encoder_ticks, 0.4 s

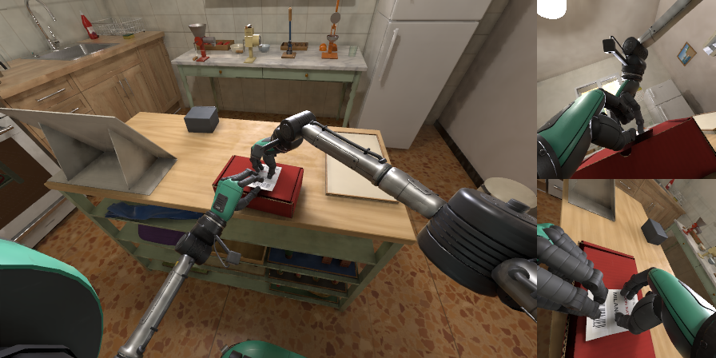R joints 75 -5 -75 55 67 -54 -4, 552 188 909, 1 1 -100, 50 87 1, 31, tips 15 24 124, 24 69 125, 6 70 125, -10 40 66, -22 39 60. L joints -19 8 3 114 -38 23 56, 478 184 926, 87 -34 -36, -37 1 -93, 13, tips 16 -33 124, 24 -62 125, 7 -61 125, -10 -40 66, -21 -39 60. Torso joints 280. Base. Head 18 40. Camera 118 25 1337, 67 23 -71, 30 -95 -3
2901,1997,1193,2674,2806,1435,2000,31,15,24,124,24,69,125,6,70,125,-10,40,66,-22,39,60,1836,2138,2086,3344,1620,2305,2680,13,16,-33,124,24,-62,125,7,-61,125,-10,-40,66,-21,-39,60,280,0,0,2048,2249,2504

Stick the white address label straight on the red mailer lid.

2899,1991,1193,2661,2809,1434,1994,32,15,24,124,24,69,125,6,73,127,-10,40,66,-21,39,60,1783,2151,2115,3387,1637,2319,2689,13,15,-33,124,24,-62,125,7,-61,125,-10,-40,65,-22,-39,60,280,0,0,2048,2249,2504
